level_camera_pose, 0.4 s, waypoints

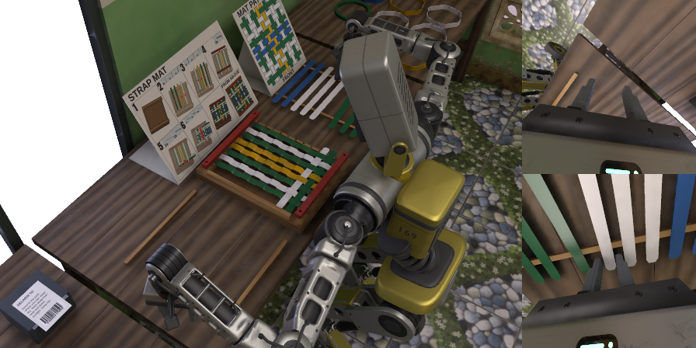R 303 1183 1470, 0 100 0, -83 0 56, 25. L -178 1100 544, 0 100 0, -99 0 11, 50. Base. Camera 1206, 0 76 65, 100 0 0
R576796618500600500417500556025 L456775386500600500401500511050 B500500500

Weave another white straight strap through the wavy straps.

R576796618500600500417500556014
